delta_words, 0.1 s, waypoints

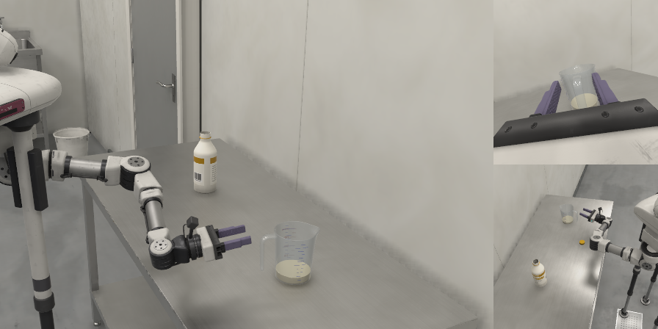R 12 750 1445, 96 -16 24, 24 0 -97, 57. Camera 899, 1 35 94, 100 -3 0

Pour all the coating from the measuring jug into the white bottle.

R right 11 down 6 away 5 tipright 1 close 11
